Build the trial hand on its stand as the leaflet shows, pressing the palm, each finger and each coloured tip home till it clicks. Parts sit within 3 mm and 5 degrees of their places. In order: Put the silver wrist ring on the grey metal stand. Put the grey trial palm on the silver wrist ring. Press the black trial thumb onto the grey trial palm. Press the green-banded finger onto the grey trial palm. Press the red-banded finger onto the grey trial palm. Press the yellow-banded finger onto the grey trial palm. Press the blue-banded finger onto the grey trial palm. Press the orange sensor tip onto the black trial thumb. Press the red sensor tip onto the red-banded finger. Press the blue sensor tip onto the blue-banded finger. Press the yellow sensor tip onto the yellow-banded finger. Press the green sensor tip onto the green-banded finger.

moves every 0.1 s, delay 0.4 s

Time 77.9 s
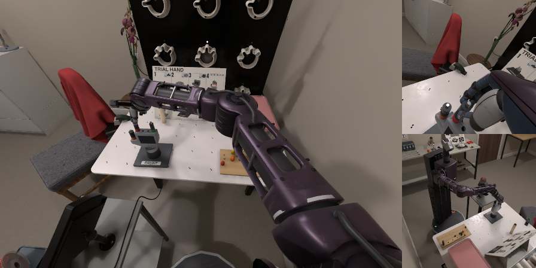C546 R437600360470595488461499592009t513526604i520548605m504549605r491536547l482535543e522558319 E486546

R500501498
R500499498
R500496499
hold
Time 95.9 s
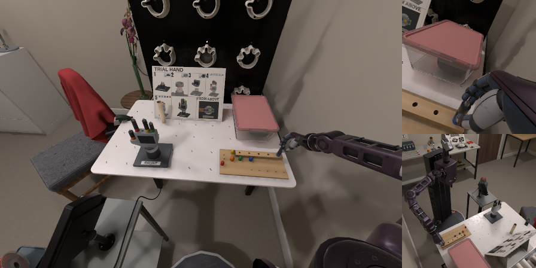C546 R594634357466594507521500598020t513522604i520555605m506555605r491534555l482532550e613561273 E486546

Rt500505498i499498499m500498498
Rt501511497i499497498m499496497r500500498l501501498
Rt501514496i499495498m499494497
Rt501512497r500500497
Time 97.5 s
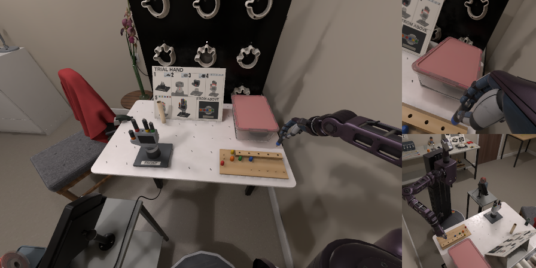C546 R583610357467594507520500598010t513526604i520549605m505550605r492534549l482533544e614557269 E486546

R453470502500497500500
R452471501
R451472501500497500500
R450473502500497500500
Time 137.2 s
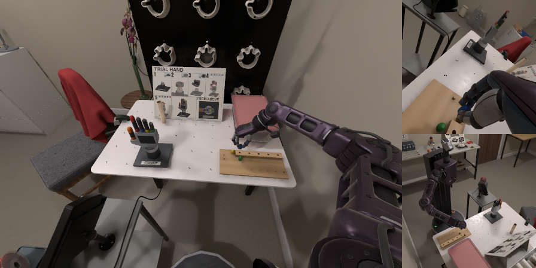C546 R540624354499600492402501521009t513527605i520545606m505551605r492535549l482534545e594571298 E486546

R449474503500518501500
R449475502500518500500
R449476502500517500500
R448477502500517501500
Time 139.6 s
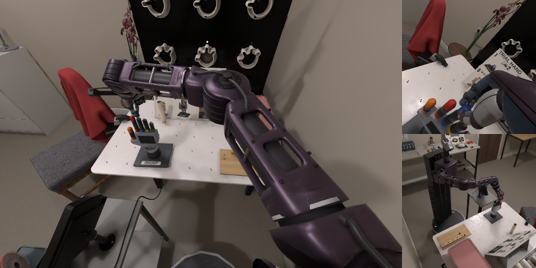C546 R441588359492600498477500597008t513527605i520545605m505551605r492535549l481534544e515545315 E486546

R500504499
R499505499
hold
R500502499
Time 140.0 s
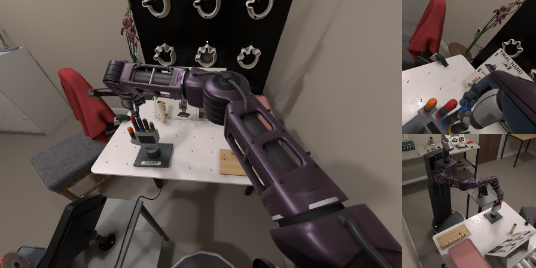C546 R441588359492600498477500597008t513527605i520545605m505551605r492535549l481534544e515545315 E486546

hold
hold
R500502499t501514496i499494498m500493497
R500504499t502522491i498490495m500489494
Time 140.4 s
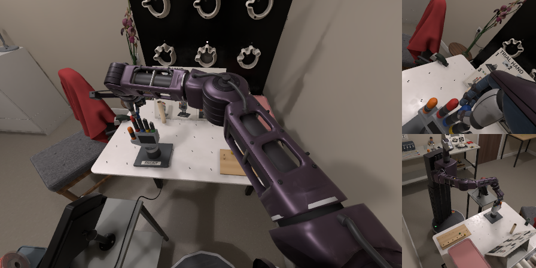C546 R441590360491600498477500597008t513527605i520545605m505551605r492535549l481534544e515546315 E486546

R500506499t503525490i497488495m500488494r500500499l501501499
R500507499m500487494r500501499
R500509499t502524490m499487494
R500511499r500501499l500500499
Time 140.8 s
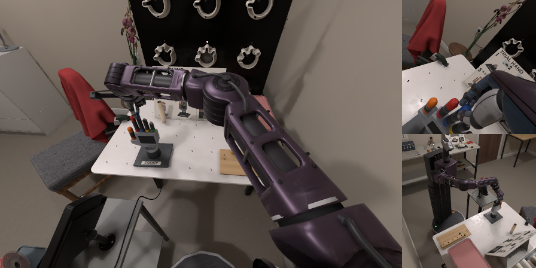C546 R441590360491600498477500597007t513527604i520544605m505550605r492535549l481534544e515546316 E486546

R501513500
R500514500
Ri499489495m500488495
hold
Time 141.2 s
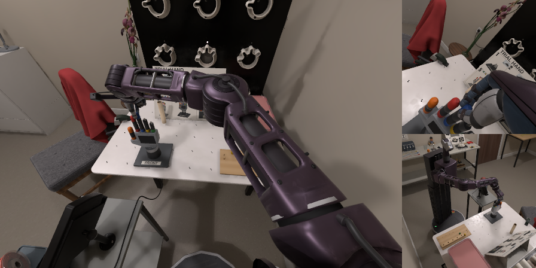C546 R441591360491600498477499597006t513528604i518543605m505550605r492536548l482535543e515547316 E486546

R499507500
R499503499
R498503499
hold
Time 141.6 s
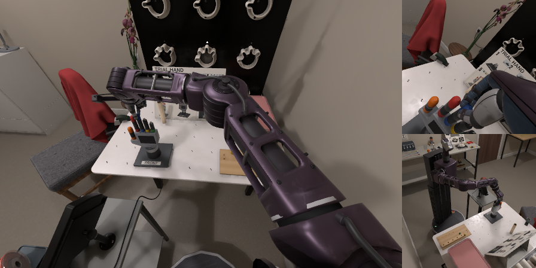C546 R441592360491600499477499597005t513528604i519542605m504550604r492536547l482535543e515548316 E486546

hold
hold
R499503499t501519493i497493497m500491496
R499502499t500507498i499498499m500497499
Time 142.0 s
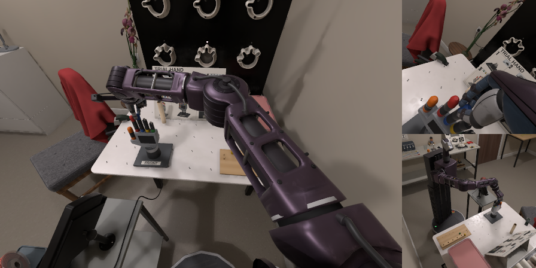C546 R441591360491600498477500597005t514528604i520542605m504550605r492536547l482535543e515547316 E486546

R499501499t500499500i500501500m500501500
R499499499t500497500i501503500m500503500
R500487499t500495500i501505500m500505500
R505476499t500486500i502520501m500515500r500498502l500500502
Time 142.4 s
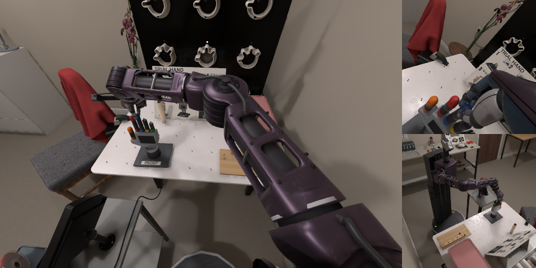C546 R441591360491600498477500597005t514528604i520542605m504550605r492536547l482535543e515547316 E486546

R523479499500502501500t499489500i501520500m501511500r500499502l500499503e525479504
R541492498500503502500t499494500i499515500m501507500r500498505l501498505e544480508
R553506499499504502500i499505500r500499503l500499503e554491509
R554515500499505502500l500500503e554502507
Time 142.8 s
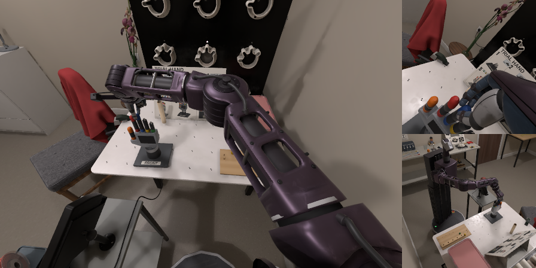C546 R441590359492600498477500597011t513525605i520544605m504553605r492536547l482535543e515546315 E486546

R552520500499505502500r500499503l500500502e552508504
R550522498499505502500e550510501
R549523498499505502500e548512498
R549524499499505502500i499500500r500500502l500500501e546513495
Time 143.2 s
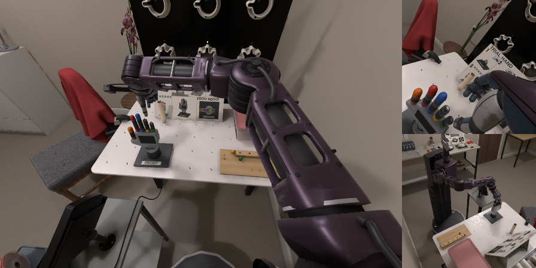C546 R455585360489599498481500598035t513515605i520563605m505563605r492534551l482533547e531540318 E486546

R549525499499505503500e546516492
R548526499500505503500
R548527498500504502500
R546527499500504502500
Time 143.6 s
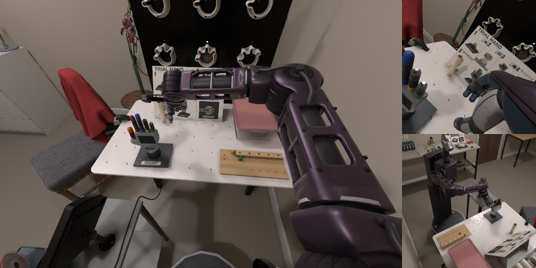C546 R479596360485599498489500599035t513516605i520563605m505563605r492533554l482533549e556545319 E486546

R546527499500505502500
R546528499500505502500
R546529499500505502500
R545530499500505503500
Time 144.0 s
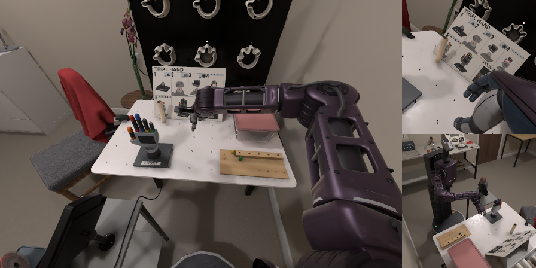C546 R499606361481598499496500600035t513516605i520563605m505563605r492533555l482533550e574552314 E486546

R545531499500505503500
R544531500500505502500
R542532500500504502500e518510482
R540534500500504502500e515509484
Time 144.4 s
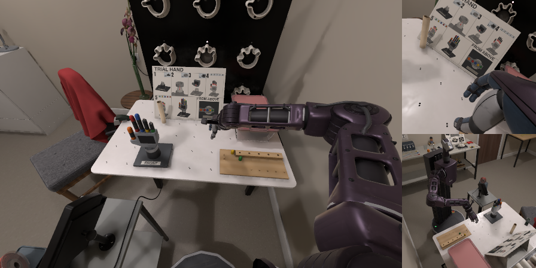C546 R519619361478597501503500600035t513516605i520563605m505563605r492533555l482533550e588560305 E486546

R530533500501504502500e508510490
R520530500
R509518499
hold
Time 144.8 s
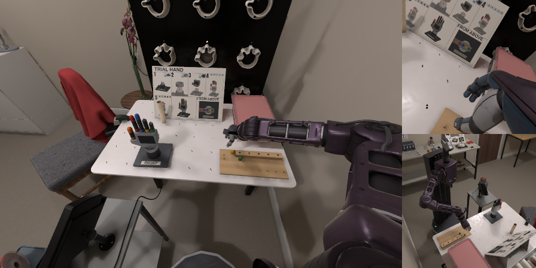C546 R535631361474597502508500600035t513516605i520563605m505563605r492533555l482533550e595564299 E486546

hold
hold
R495507501500501500500t500505500i500495500m500495500
R491515502
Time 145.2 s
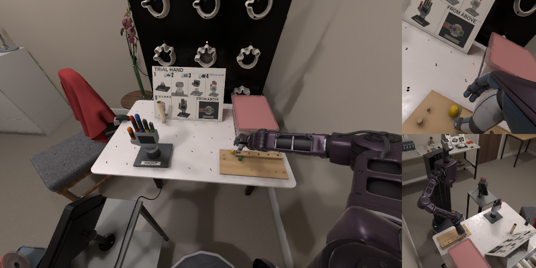C546 R544643362472596503512500599035t513516605i520563605m505563605r492533555l482533550e597568296 E486546

R491516502t500505500i500495500m500495500
R493511501t500505500i500495500m500495500
R497505500500500500500t500505500i500495500m500495500
Rt500505500i500495500m500495500
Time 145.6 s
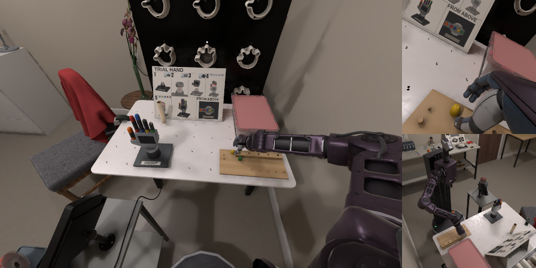C546 R543645362472596504513500599031t513518605i520561605m505561605r492533555l482533550e596568297 E486546

Rt500504500i500495500m500495500
Rt500505500i500495500m500495500
Rt500505500i500495500m500495500
Rt500500499i500494500m500497500
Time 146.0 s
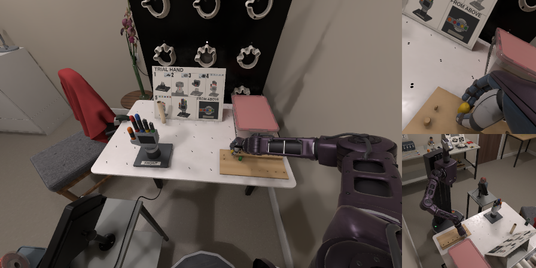C546 R541649363472596503513500599018t513524605i520555605m505555605r492533555l482533550e593572299 E486546

Rt500505498i500498499m500498499
R499500499t501510497i499497498m500497498r500500498l501500498
Ri499499498m500498498
Ri499497499m500497499r500500497
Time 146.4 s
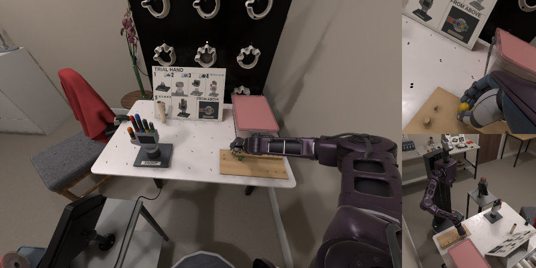C546 R541649363472596503513500599011t513526605i520550606m505550606r492533555l482533550e593571299 E486546

Ri499495499l500500498
R498492499t500507498m500495498r500500498
R496479499r500500498l500500498
R487468499500499500500
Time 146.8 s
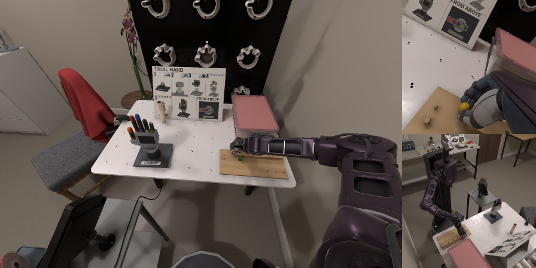C546 R541649363472596503513500599010t513528604i520551605m505551605r492533553l482533548e593572299 E486546

R475462499500498500500r500500498l500500498
R465461499500497500500e492482511
R459462499500496500500e485484516
R457465499500496500500
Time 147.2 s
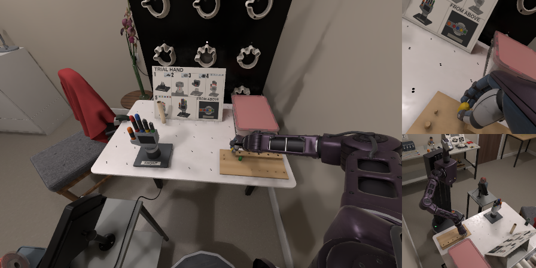C546 R539641363472596503512500599010t513527604i520550606m505550605r492533551l482533546e594568299 E486546

R456467499500496500500t501508498r500501499l500501499
R455469499500496500500
R454470499500496500500
R453471498500496500500e470484519
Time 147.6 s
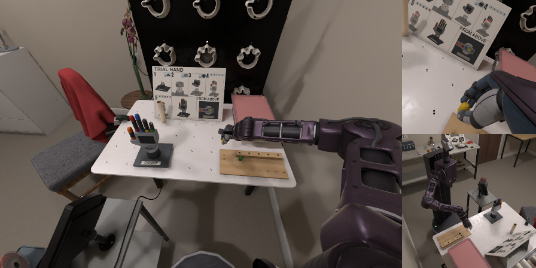C546 R525627362472596502508500600010t513527604i520550606m505550605r492533550l482533545e591563303 E486546

R453471498500496500500m500496499r499501499
R453471498500496500500
R453473499500496500500
R452473499500496500500
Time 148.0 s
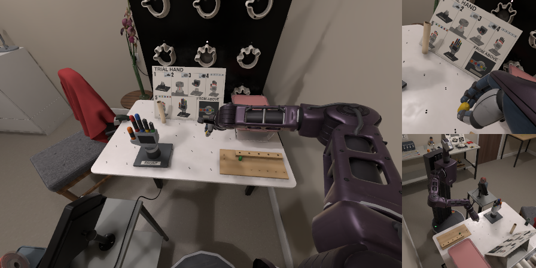C546 R504613362472596500502500600010t513527605i520550606m505550605r492534549l482534544e578557312 E486546

R451474498500496500500
R450475498500496500500e459485508
R450476498501496500500e457486506
R450478498501496500500e457488503
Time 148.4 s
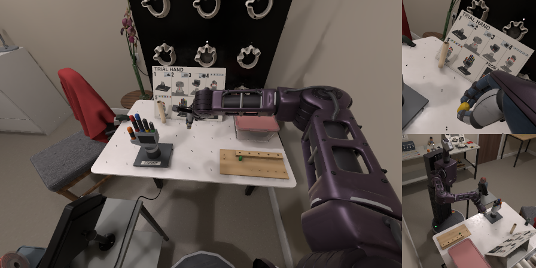C546 R485602361472596498496500600010t513527605i520550606m505550606r491535548l482534544e563552318 E486546

R449479498500496501500
R453486498500497501500
R461495498501498500500
R474501498
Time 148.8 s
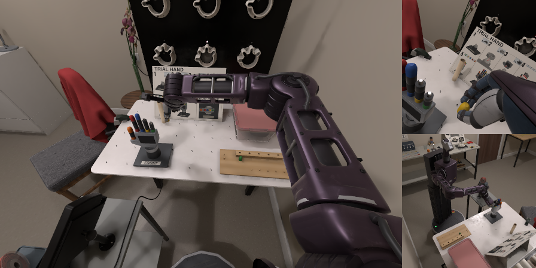C546 R467593360473596497491500600010t513527605i520550606m505550606r491535548l482534544e550547320 E486546

R488501498
hold
hold
hold
